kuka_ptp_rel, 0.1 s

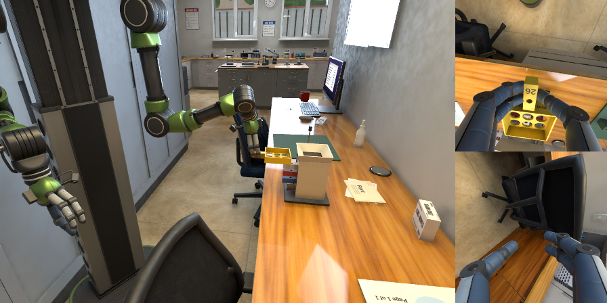R joints -3 -46 140 0 -85 -11, 300 -193 168, 74 16 -66, 63 18 75, 42, tips 0 -30 145, 12 29 147, -12 29 147. L joints 30 -4 118 -37 -102 -93, 383 459 173, 22 5 -97, -56 82 -9, 13, tips 0 14 145, 12 -16 146, -12 -16 147. Torso joints 699. Base. Camera 939 -296 600, -63 66 -41, 73 68 -1

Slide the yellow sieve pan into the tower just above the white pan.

R: GRIP(42.4)
L: PTP_REL {A1 -0.06, A2 0.07, A3 -0.29, A4 0.17, A5 0.47, A6 0.08}
L: GRIP(0.0)
